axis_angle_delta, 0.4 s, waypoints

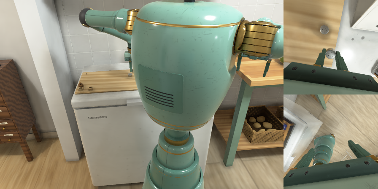R 354 -210 200, 0 0 -100, 0 -100 0, 110. L 266 450 84, 0 0 -100, 56 -83 0, 31. Base. Camera -722 -341 673, 68 51 -52, 58 -81 -4

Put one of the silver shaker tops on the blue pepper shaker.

right position: 0.0 0.0 0.0
left position: 0.6 -0.3 0.6; gripper: 0.0
base: 0.0 0.0 0.0
